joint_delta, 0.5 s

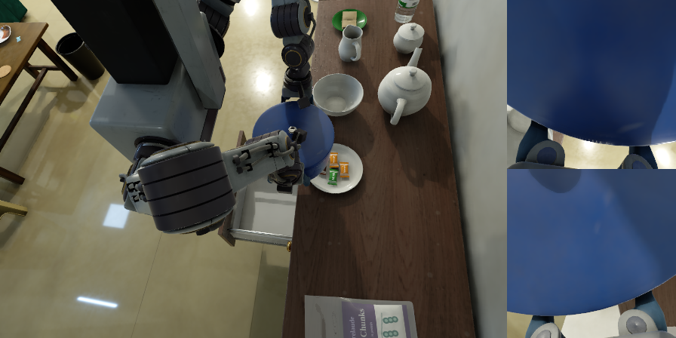R joints 147 18 35 138 21 -15 106, 269 -102 936, 0 22 -98, 100 0 0, 72. L joints 139 26 45 137 34 -15 104, 270 101 936, 0 -23 -97, -100 0 0, 72. Torso joints 455. Base. Camera 325 -388 1605, -20 41 -89, 98 16 -14

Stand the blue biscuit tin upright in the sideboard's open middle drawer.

R496498508498492505509500 L497497506499491504507500 B496502500
